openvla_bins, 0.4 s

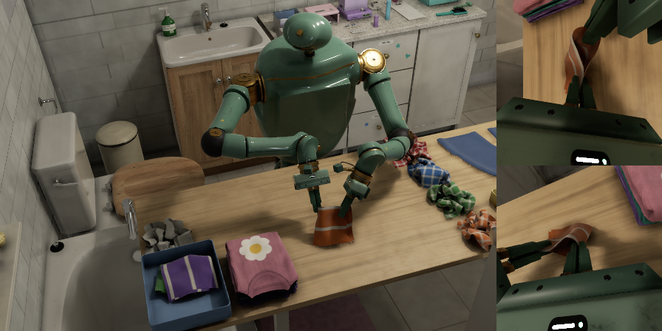R 224 139 1664, 21 98 0, -98 20 -7, 2. L 303 155 1665, -41 89 21, 3 -21 98, 4. Base. Camera 1243, -7 -78 -62

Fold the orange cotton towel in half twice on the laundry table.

128 126 143 118 130 129 10 129 127 143 123 128 129 12 128 128 128
